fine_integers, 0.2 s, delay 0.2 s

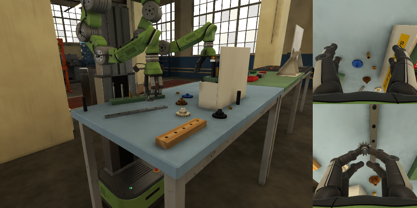R 407 -136 945, 1 0 -100, -93 37 -1, 14, tips 18 -15 147, 18 15 147, -18 11 146, -18 -10 145. L 405 368 1012, 0 0 -100, 100 1 0, 126, tips 18 74 147, 18 -74 147, -18 -74 147, -18 74 147. Base. Camera 965 -683 1118, -68 68 -27, 72 70 -3
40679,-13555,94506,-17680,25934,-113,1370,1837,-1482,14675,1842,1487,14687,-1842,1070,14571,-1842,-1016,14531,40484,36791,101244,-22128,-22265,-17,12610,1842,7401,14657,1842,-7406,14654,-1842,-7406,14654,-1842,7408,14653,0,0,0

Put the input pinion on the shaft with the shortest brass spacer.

35525,-8121,97545,-17709,25970,15,0,1837,-1199,14571,1842,1192,14589,-1842,1238,14560,-1842,-1109,14566,40459,36788,101260,-22133,-22271,-25,12610,1842,7401,14657,1842,-7406,14654,-1842,-7406,14654,-1842,7409,14653,3,0,0
